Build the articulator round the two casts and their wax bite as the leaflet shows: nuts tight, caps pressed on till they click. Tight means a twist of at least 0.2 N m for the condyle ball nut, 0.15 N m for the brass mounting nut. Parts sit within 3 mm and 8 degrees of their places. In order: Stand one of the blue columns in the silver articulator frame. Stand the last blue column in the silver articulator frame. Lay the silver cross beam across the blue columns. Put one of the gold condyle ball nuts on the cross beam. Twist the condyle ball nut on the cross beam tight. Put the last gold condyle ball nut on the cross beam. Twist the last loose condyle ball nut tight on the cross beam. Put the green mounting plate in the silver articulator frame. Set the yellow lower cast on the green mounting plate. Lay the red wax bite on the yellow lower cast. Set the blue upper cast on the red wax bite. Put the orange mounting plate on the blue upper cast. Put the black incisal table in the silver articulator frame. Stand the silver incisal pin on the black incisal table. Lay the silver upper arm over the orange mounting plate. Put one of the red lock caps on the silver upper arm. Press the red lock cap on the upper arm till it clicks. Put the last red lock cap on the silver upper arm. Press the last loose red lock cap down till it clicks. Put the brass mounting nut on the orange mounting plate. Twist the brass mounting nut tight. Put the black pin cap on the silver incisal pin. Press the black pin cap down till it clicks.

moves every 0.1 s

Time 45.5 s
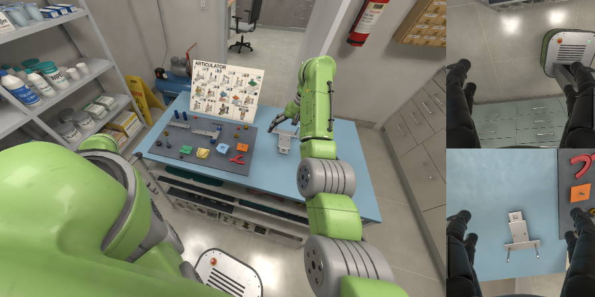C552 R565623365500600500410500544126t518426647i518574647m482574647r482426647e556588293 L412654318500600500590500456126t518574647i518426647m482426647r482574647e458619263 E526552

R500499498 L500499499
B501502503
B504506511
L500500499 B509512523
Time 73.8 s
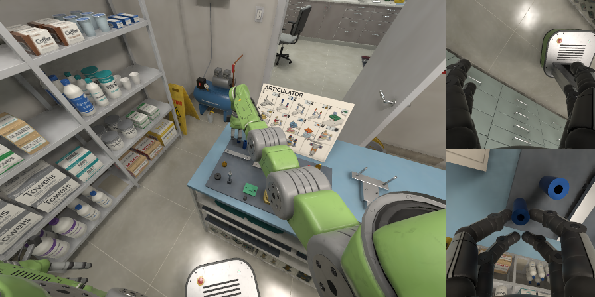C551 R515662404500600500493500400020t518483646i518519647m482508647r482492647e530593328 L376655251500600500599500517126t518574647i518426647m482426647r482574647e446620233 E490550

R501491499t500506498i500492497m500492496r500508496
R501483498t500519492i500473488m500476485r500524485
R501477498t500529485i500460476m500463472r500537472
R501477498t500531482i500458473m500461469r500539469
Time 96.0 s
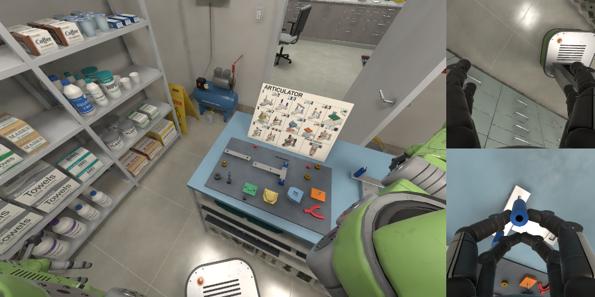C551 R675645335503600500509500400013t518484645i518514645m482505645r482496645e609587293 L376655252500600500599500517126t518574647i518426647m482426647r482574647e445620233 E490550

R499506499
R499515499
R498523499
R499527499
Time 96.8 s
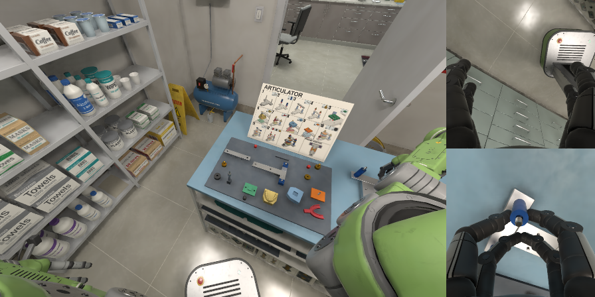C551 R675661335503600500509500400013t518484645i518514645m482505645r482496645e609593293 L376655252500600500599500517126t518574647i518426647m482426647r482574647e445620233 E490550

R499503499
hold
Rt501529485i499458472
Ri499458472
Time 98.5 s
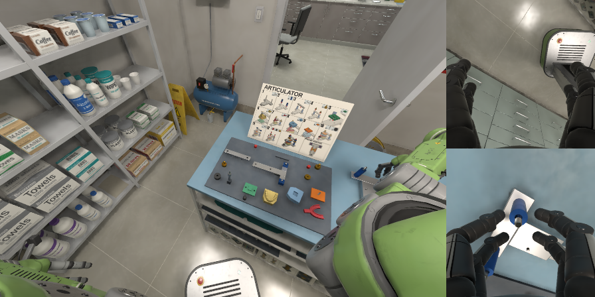C551 R675660335503600500509500400037t519473646i518526647m482525647r482475647e609593292 L376655252500600500599500517126t518574647i518426647m482426647r482574647e445620233 E490550

R499484499
R499485499
R499490499
hold
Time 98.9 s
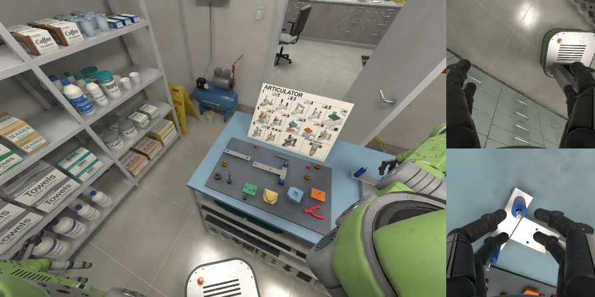C551 R676655335503600500509500400035t519474646i518526646m482526646r482474647e609592293 L376655252500600500599500517126t518574647i518426647m482426647r482574647e445620233 E490550

R499498499
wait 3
Rt500497501i500503501m500502501r500497501
Rt500486504i500514503m500514503r500486503
Rt500470505i500531504m500531504r500469504
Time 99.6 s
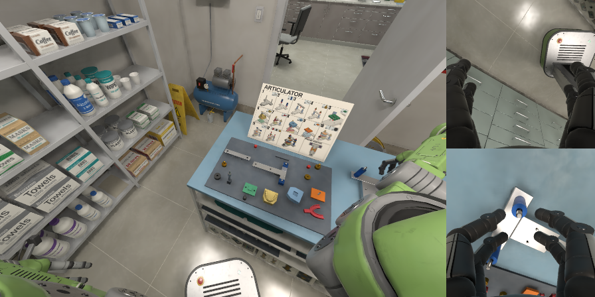C551 R675655335503600500509500400042t519471648i518529647m482529648r482471648e609591293 L376655252500600500599500517126t518574647i518426647m482426647r482574647e445620233 E490550

Rt500463501i500539501m500541500r500460500
Rt500468497i500536497m500536497r500464497
Rt500479496
Rt500488497
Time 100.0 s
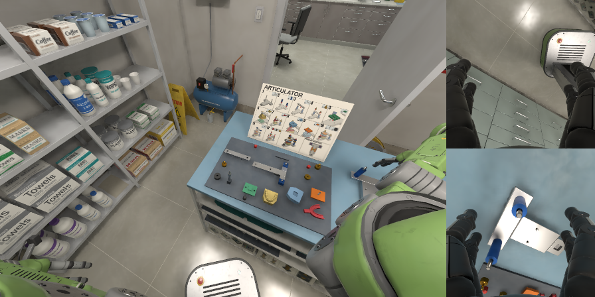C551 R675655335503600500509500400124t519431648i518570648m482571648r482429648e609591293 L376655252500600500599500517126t518574647i518426647m482426647r482574647e445620233 E490550

hold
hold
Rt499500500
R497494499
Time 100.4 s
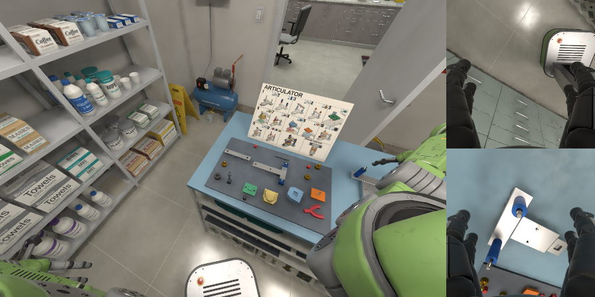C551 R675655335503600500509500400126t519425647i518574647m482574647r482426647e609591293 L376655252500600500599500517126t518574647i518426647m482426647r482574647e445620233 E490550

R495484500
R484480503500501500500t500506500i500495500m500495500r500505500
R466484507500503500500t500512500i500489500m500489500r500511500
R453491510500505500500i500489500m500489500r500511500
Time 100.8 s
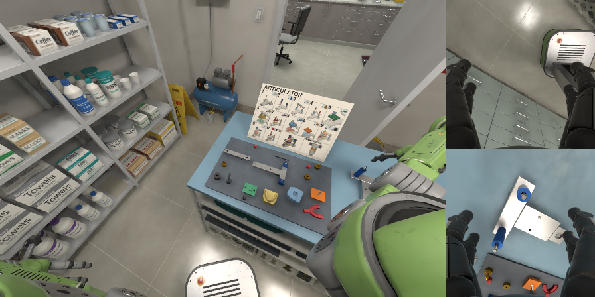C551 R668648337504600501507501400121t518431647i518569647m482569647r482431647e603594292 L376654252500600500599500517126t518574647i518426647m482426647r482574647e444620233 E490550

R448497512500505501500t500509499i500489499m500490499r500510499
R447501513499504501500t500506499i500489499m500490499r500510499
R447503513499504501500t500506500i500489500m500489500r500510500
R447503513499505502500t500506500i500488500m500488500r500511500
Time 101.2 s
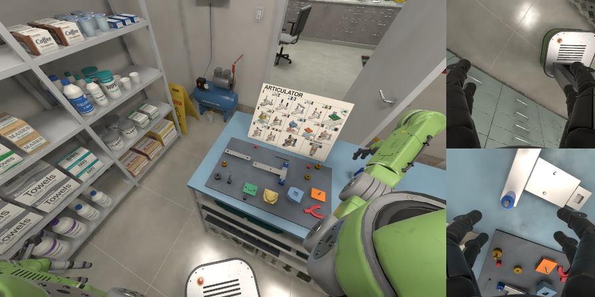C551 R647648343504600501500501400097t518442646i518555646m482555647r482445647e589604291 L376655252500600500599500517126t518574647i518426647m482426647r482574647e445620233 E490550

R447503513499505502500t500507500i500487497m500488499r500512499
R447503513500505501500t500507500i500488494m500488495r500511496
R447503513500505501500t500508500i500487488m500488490r500512491
R447503513499505502500t500508500i500488487m500487485r500513485
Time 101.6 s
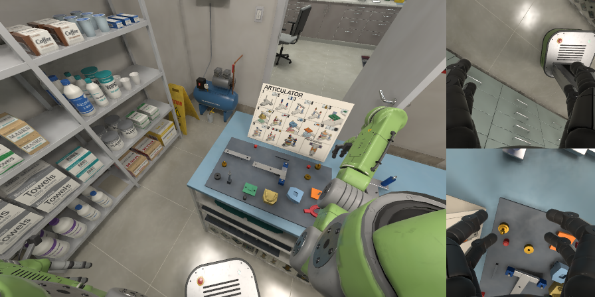C551 R624649349504600501493501400072t518450647i518539641m482540642r482459643e576609291 L376655252500600500599500517126t518574647i518426647m482426647r482574647e445620233 E490550

R447503513499505502500t500509496i500489490m500489488r500512487
R447503513500505501500t500509492i500497495m500497493r500504493e475503500
R448502513500504501500t500509489i500497498m500497498r500503498e476502500
R448502513500504501500t500512487r500502499
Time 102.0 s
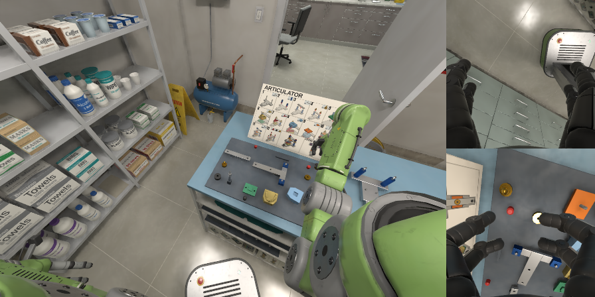C551 R601651355503600500486500401052t518462639i518530631m482531631r482469631e565612290 L376655252500600500598500517126t518574647i518426647m482426647r482574647e445621233 E490550

R448503513500505501500t500511493i500496499m500497499r500504499
R448503513500505501500t500509501i500486495m500487495r500514495
R448503513500504501500t500496503i500499500m500499500r500501500
R448502513500504501500t500498498i500503501
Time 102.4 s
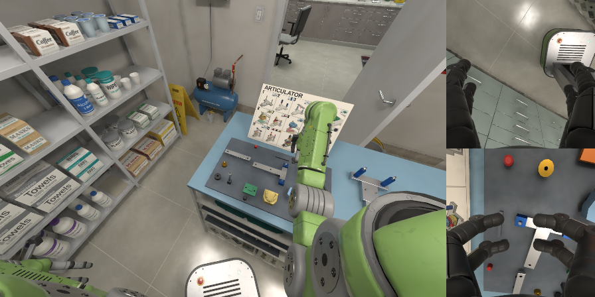C551 R579653361502600500479500402033t518472635i518521628m482523628r482478628e556615291 L376655252500600500599500517126t518574647i518426647m482426647r482574647e445621233 E490550

R449502513500505501500t500499495
R449502513500505501500t500503496i500504501
R448502513501504501500i500493498m500493498r500506498
R448502513501504502500i500501500m500501500r500499500
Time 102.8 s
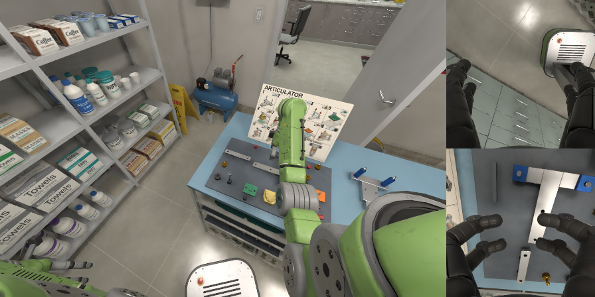C551 R556654367502600500472500404039t518472631i518527630m482527630r482473630e548616295 L376655251500600500599500517126t518574647i518426647m482426647r482574647e446621233 E490550

R449502513500505502500i500501500m500501500
R449501513500505501500
R449502512501504501500
R449503512501504501500
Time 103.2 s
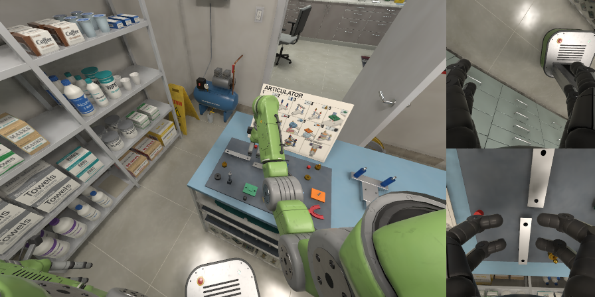C551 R534655373501600499465500406040t518472631i518527630m482527630r482472630e540617301 L376655251500600500599500517126t518574647i518426647m482426647r482574647e446621233 E490550

R451504512501504501500
R460507510501504501500
R475511506
R488510503
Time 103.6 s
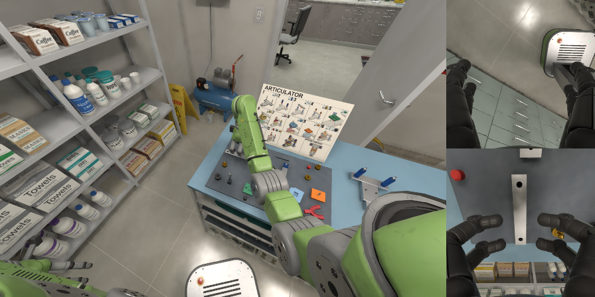C551 R517659378501600499460500408040t518472631i518528630m482528630r482472630e532618306 L376655251500600500599500517126t518574647i518426647m482426647r482574647e446621233 E490550

hold
hold
R502500498
hold
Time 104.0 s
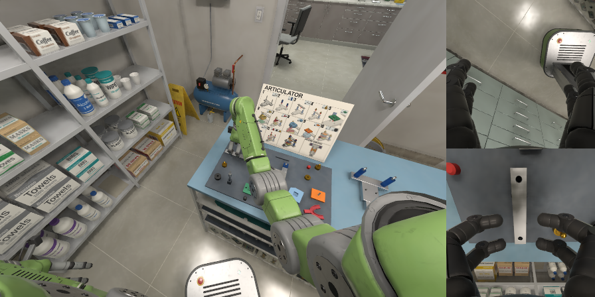C551 R516660378500600500460500408040t518472631i518528630m482528630r482472630e532619306 L376655251500600500599500517126t518574647i518426647m482426647r482574647e446621233 E490550

R501505499500501500500
R502513500
R502521499
R502525499
